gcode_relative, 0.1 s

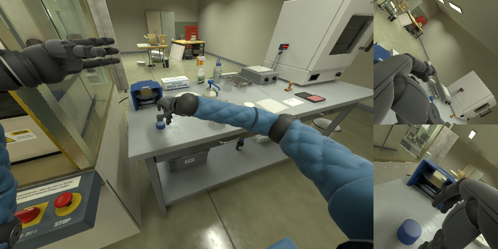R 664 -102 91, 41 11 -91, 90 13 42, 67, tips 17 5 124, 27 88 125, 6 88 125, -16 89 121. L 546 31 375, -8 -100 5, -100 8 2, 96, tips 17 13 122, 29 -106 124, 6 -107 125, -18 -107 121. Camera 160 -30 417, 75 -27 -61, -34 -94 0

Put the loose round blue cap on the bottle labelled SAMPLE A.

T1 G91 G1 X5.4 Y5.2 Z-6.4 A-1.2 B3.3 C1.5 S67.2
T2 G91 G1 X0.0 Y-0.1 Z0.0
